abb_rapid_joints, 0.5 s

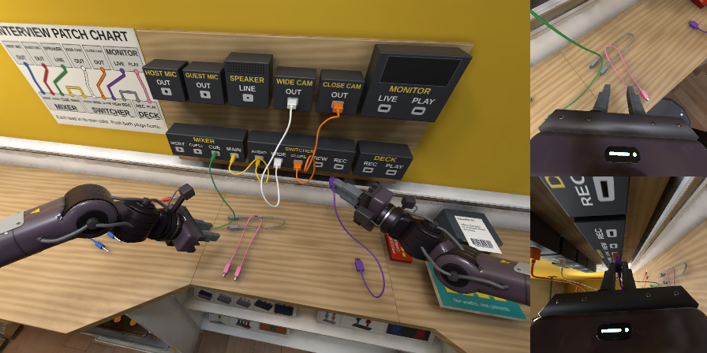R joints 68 81 -111 116 33 9 -23, 535 -209 226, 78 63 -3, 0 -5 -100, 11. L joints 70 67 -85 120 -43 -9 79, 474 126 131, 35 -51 -79, -82 -57 0, 30. Torso joints 741. Base. Head -2 44. Camera 136 -4 656, 72 -3 -70, -4 -100 0
T_ROB_R: MoveAbsJ [68.2,81.3,-110.6,116.0,32.9,9.3,-23.0], vmax, fine, tool0;
T_ROB_R: g_MoveTo 10.7;
T_ROB_L: MoveAbsJ [69.7,67.1,-85.1,120.5,-43.1,-8.9,79.0], vmax, fine, tool0;
T_ROB_L: g_MoveTo 29.6;
Set_torso [741.4];
Set_base [0.0,0.0,0.0];
Set_head [-2.4,44.0];

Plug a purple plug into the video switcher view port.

T_ROB_R: MoveAbsJ [69.7,73.8,-110.1,114.1,34.2,2.8,-20.7], vmax, fine, tool0;
T_ROB_R: g_MoveTo 0.0;
T_ROB_L: MoveAbsJ [69.8,67.2,-85.0,120.6,-43.1,-9.0,79.1], vmax, fine, tool0;
Set_base [-0.2,0.0,0.0];
